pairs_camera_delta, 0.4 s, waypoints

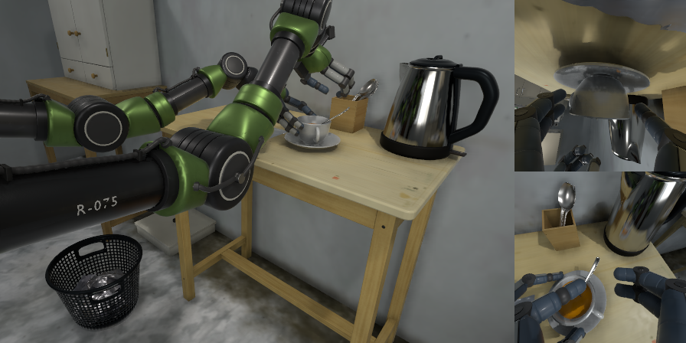R 185 -186 754, 62 52 59, 57 21 -79, 34, tips 0 -26 130, 12 25 131, -12 25 131. L 126 -128 826, 71 68 -19, 53 -34 77, 98, tips 0 58 146, 12 -56 147, -12 -58 147. Camera 1030, 2 -91 -42

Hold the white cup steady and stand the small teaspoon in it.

R: position x=-11 y=-11 z=-48 rotation rx=-0.2 ry=+0.3 rz=+0.7 grip=-1 thumb thumb_x=+0 thumb_y=+0 thumb_z=+0 index index_x=+0 index_y=+0 index_z=+0 middle middle_x=+0 middle_y=+0 middle_z=+0 | L: position x=-48 y=-47 z=+11 rotation rx=+0.0 ry=+0.0 rz=+0.1 grip=+23 thumb thumb_x=+0 thumb_y=+12 thumb_z=+0 index index_x=+0 index_y=-13 index_z=+0 middle middle_x=+0 middle_y=-11 middle_z=+0
